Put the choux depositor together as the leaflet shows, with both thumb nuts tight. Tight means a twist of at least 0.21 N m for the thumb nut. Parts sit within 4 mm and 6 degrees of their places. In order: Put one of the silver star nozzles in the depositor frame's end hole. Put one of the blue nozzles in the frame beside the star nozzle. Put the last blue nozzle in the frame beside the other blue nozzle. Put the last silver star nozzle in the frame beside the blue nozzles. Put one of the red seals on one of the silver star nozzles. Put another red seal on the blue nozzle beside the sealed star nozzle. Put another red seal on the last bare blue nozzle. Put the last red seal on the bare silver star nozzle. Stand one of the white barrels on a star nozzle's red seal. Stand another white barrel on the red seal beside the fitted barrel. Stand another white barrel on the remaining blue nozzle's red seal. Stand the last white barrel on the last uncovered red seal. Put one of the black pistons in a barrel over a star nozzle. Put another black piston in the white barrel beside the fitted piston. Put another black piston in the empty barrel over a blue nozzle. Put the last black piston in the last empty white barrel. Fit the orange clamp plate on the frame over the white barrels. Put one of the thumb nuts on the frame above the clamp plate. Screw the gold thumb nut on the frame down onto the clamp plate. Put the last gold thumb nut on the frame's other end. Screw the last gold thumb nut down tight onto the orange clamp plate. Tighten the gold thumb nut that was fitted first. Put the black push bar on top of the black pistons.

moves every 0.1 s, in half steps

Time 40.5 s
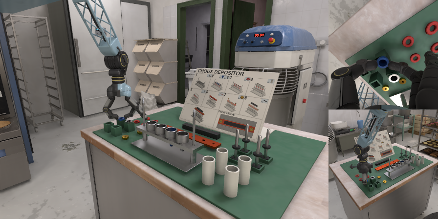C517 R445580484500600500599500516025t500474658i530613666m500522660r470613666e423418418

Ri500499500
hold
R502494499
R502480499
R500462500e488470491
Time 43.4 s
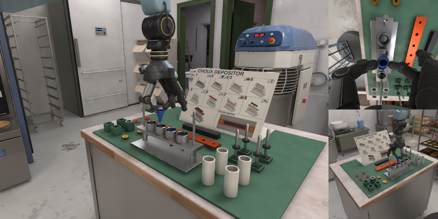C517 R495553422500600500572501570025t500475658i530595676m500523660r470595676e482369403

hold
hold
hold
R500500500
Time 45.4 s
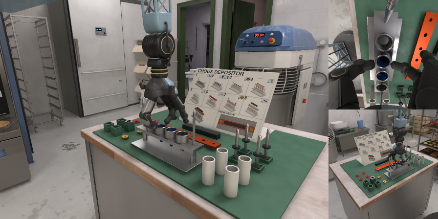C517 R495566422500600501571499570039t500468658i530604672m500530660r470603672e489382408

Rt500497500i500518488m500505500r500516489
R500498500t500501500i500512491m500500499r500514489
R500494500i500509493m500497500r500510492
R498476501
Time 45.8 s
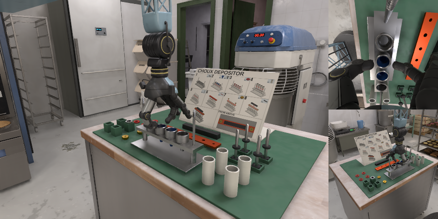C517 R495565422500600501571499570045t500465658i530624658m500533660r470623658e489382408

R496450505500502500500i500502498
R488424515500504500500r500501499
R476408529498508501500
R461414550498514501500
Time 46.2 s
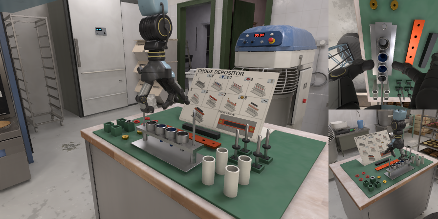C517 R493552424500600501573500568043t500465658i530624657m500532660r470625657e481370403

R447436571499520498500e375464496
R438462581499526498500e368494507
R431482590499532498500e370518515
R431498593500538500500e381534520
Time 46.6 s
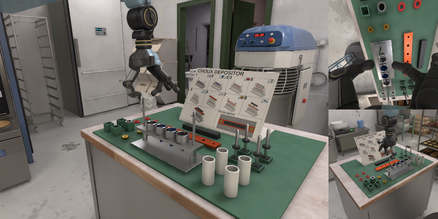C517 R479543442500600500586500551043t500465658i530624657m500532660r470625657e457366403

R431508593500540500500
R432522592500538500500
R433536589502534499500
R439554580502528499500
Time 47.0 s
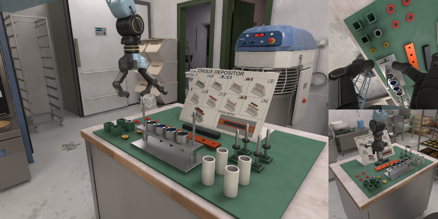C517 R465548461500600499596500526043t500465658i530624657m500532660r470625657e436378408

R447570571503522501500
R459586556503516501500
R472600541503510501500
R482596523
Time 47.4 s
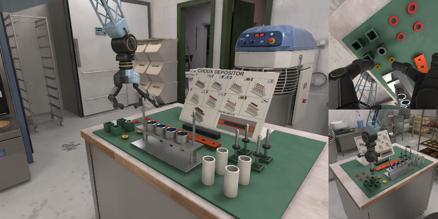C517 R457566471500600499599500516043t500465658i530624657m500532660r470625657e428397415

R492578510
R499550503
hold
hold
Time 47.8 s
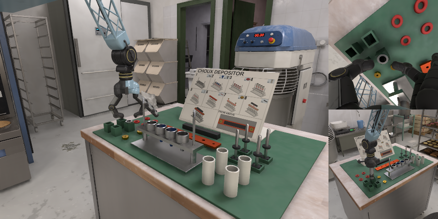C517 R456574472500600500599500516043t500465658i530624657m500532660r470625657e429407418

R502500499
hold
R502500499
hold
hold
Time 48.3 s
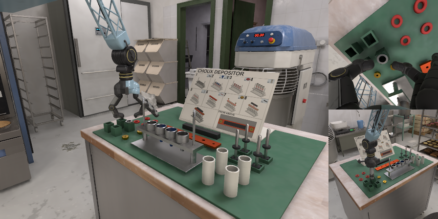C517 R457574472500600500599500516043t500465658i530624657m500532660r470625657e430407418

hold
R502498499
hold
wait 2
R498508501
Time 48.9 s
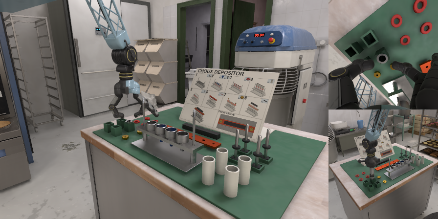C517 R457574472500600500599500516043t500465658i530624657m500532660r470625657e430406418

R498518501499502498500t500503500m500498500
R498528501t500507500m500495500e489532505
R500530500t500510500m500492500e493530504
R500518500t500511500m500490500e502516503
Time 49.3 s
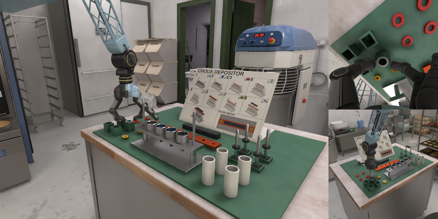C517 R456579472501600500599499515034t500471658i530624657m500528660r470625657e428411418

R502506499t500510500m500489500e504506502
Rt500497499i500499501m500499499r500499501e503498501
Rt500498498i500495504m500497497r500495504
Ri500494505r500493506
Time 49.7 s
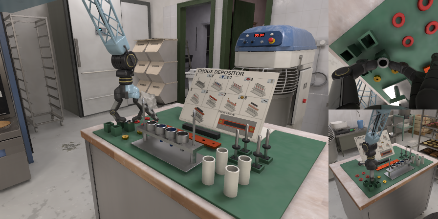C517 R456580472501600500599499516027t500473658i530623658m500523660r470624658e429412419

Rt500503499i500493505m500495499r500493506
Rt500504499i500495504r500493506
Ri500495504
Rm500496499r500498502
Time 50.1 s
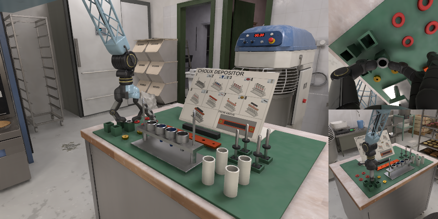C517 R456580472501600500599499515026t500473658i530617663m500522659r470616664e429412419

Rt500504499i500496503m500495498
Ri500495504m500494498r500501499
Rt500505498i500494504m500493497
Rt500506498i500494504m500492497r500499500
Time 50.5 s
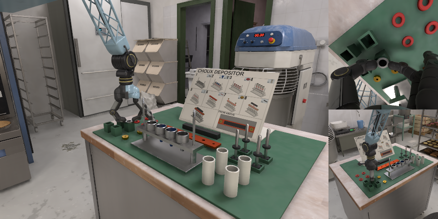C517 R456580472501600500599499516025t500473658i530611668m500522659r470613666e429412419

R500494500
R500480500i500494503m500491496r500501500
R500462500t500507497i500494503m500489495r500502499
R502446499t500508497i500494503m500488495r500501499
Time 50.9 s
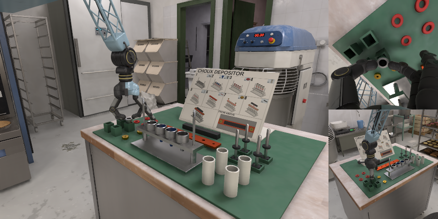C517 R456575472501600500599499516025t500474658i530603672m500522660r470611668e428409418

R502430499i500494503r500498501e489444483
R504414495i500494503r500497502e486434478
R506400491t500508496r500495503e489420471
R511392484i500497502r500494503e494414468
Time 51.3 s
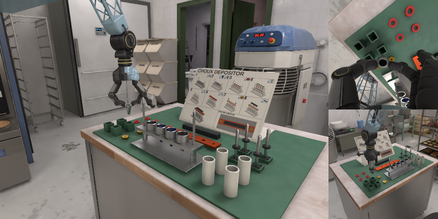C517 R457557471501600501599499515025t500474658i530597675m500522660r470607671e427395413

R521392470498498501500e501410464
R530398458498496501500i500498501r500495502
R541410444498494501500r500494503
R549424432497492499500r500494503
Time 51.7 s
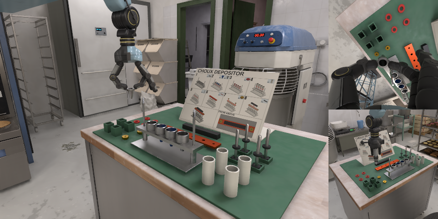C517 R464537462500600501598500519025t500474658i530595676m500522660r470600674e429376405

R559442421497488499500r500494503
R564460413497486499500
R564478410498486501500
R563492411498486501500
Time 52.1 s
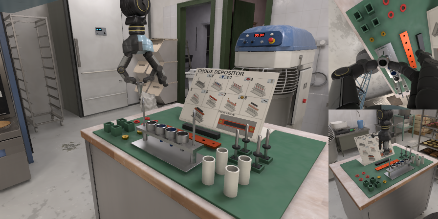C517 R476530445500600501596500528025t500474658i530594676m500522660r470595676e441361399

R556516420497488499500
R549546434
R533576451
R521594470500498500500
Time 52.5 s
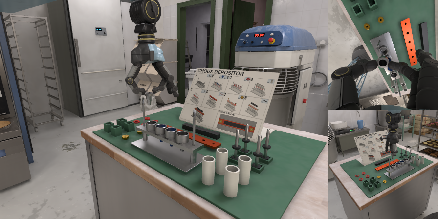C517 R484538433501600500595500532025t500474658i530595676m500522660r470595676e456362401

R513592483
R506572491
R501544497
hold
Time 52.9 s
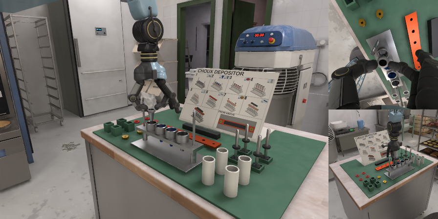C517 R486554431500600500594500533025t500474658i530595676m500522660r470595676e466373407

R500504500
hold
hold
hold
hold
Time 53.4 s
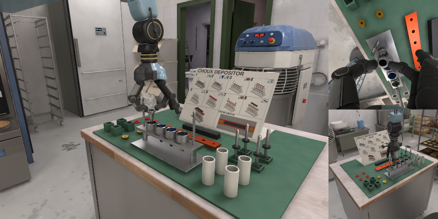C517 R486554431500600500594500533025t500474658i530595676m500522660r470595676e466373408

R499512498
R501526497
R501540497
R502544499
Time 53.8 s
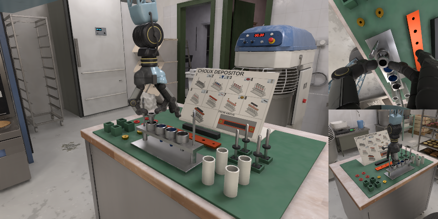C517 R486559431501600500595500533025t500474658i530595676m500522660r470595676e469377409

R500540500
R499532498t500506497m500491496
R500518500t500502499m500497499
R500508500t500499500m500501500
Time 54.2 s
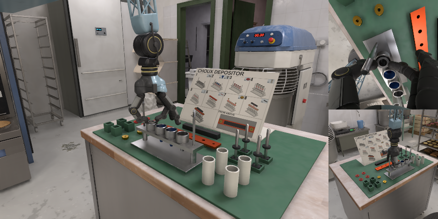C517 R486565431501600500594500533025t500474658i530595676m500522660r470595676e472383412

hold
Rt500498500m500501500
Rm500502500
Rt500495500m500504500
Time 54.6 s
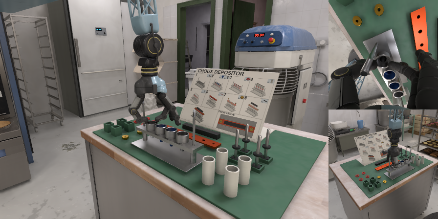C517 R486566431500600500594500533027t500473658i530595676m500523660r470595676e472383412

Rt500492500i500510495m500508500r500510495
Rt500490500i500517491m500510500r500517491
Rt500493500i500520488m500509500r500519489
Rt500498500i500516489m500503500r500516489
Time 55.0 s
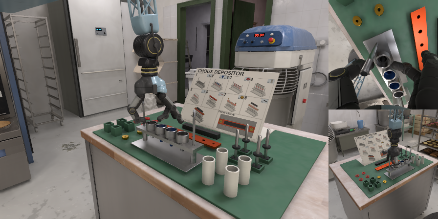C517 R486566431500600500594500533045t500465658i530610669m500533660r470610669e472383412

Rt500501500i500514490m500499500r500512491
R500500500t500502500i500510492r500510492
hold
Rr500503497
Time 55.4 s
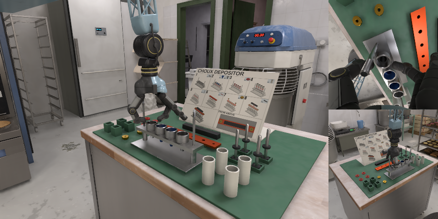C517 R486566431500600500594500533043t500466658i530623658m500532660r470623659e472383412

hold
Rr500501499
Rr500504497
hold
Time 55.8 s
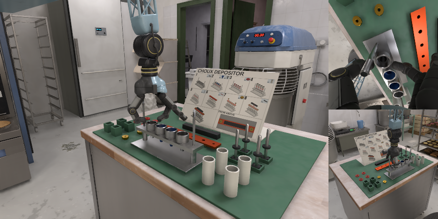C517 R486566431500600500594500533043t500466658i530624657m500532660r470622660e472383412

R500494500r500502498
R500476500
R500448500
R500420507e451436471
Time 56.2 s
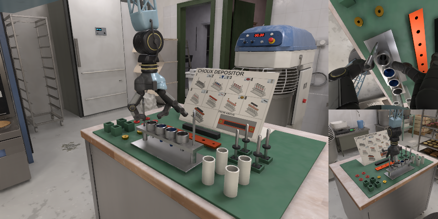C517 R486561431500600500594500533043t500466658i530624657m500532660r470625657e470379410

R499398517500496500500e432424462
R498400542498488501500e425436467
R499420567498478501500e431464480
R502450586497468499500
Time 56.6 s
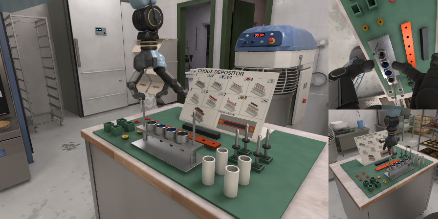C517 R485544436500600500593500538043t500466658i530624657m500532660r470625657e458366404

R500476594499462498500
R498492591500460500500
R500502583500460500500
R501508577500460500500
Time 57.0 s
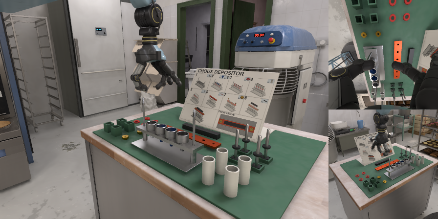C517 R485539457500600500577500563043t500466658i530624657m500532660r470625657e453371406

R498512577500460500500
R498516577502460499500
R499520578503460501500
R499526578503460501500
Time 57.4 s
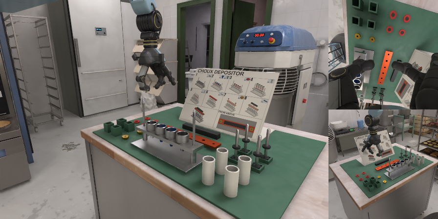C517 R485542472500600499556501583043t500466658i530624657m500532660r470625657e455380411

R501536582500460500500
R498552584500460500500
R498570584503464501500
R500586575503472501500
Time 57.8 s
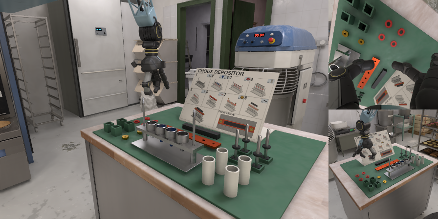C517 R484552489500600499531501595043t500466658i530624657m500532660r470625657e459396418

R501598563503480501500e512618530
R499608548503486501500
R498614532504490500500
R501602516
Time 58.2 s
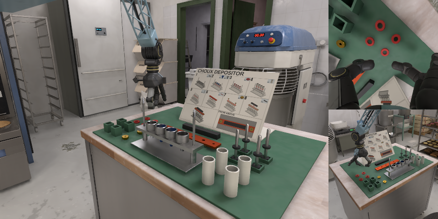C517 R484573500500600498520502598043t500466658i530624657m500532660r470625657e462421423

R501578506
R501548502
R500522500
hold
